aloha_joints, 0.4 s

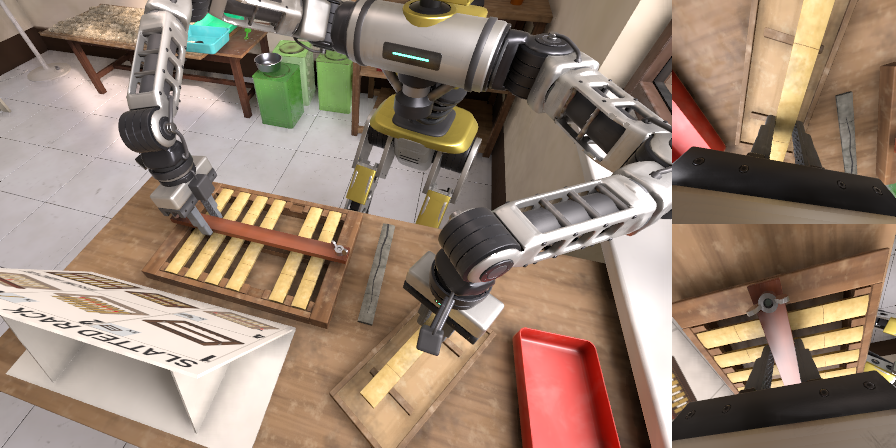R joints -61 147 40 80 -48 63 101, 516 -228 52, -4 16 -99, -97 -23 0, 29. L joints 91 42 -88 84 -89 92 -154, 512 225 66, 0 0 -100, -29 -96 0, 25. Torso joints 285. Base. Camera 754 202 553, -54 -32 -77, -49 87 -2
[1.585, 0.726, -1.542, 1.463, -1.559, 1.610, -2.696, 0.23, -1.067, 2.561, 0.706, 1.396, -0.835, 1.100, 1.769, 0.26, 0.285, 0.000, 0.000, 0.000]

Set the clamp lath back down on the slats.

[1.678, 0.730, -1.553, 1.661, -1.482, 1.649, -2.390, 0.17, -1.058, 2.558, 0.709, 1.396, -0.830, 1.111, 1.767, 0.00, 0.280, 0.000, 0.000, 0.000]
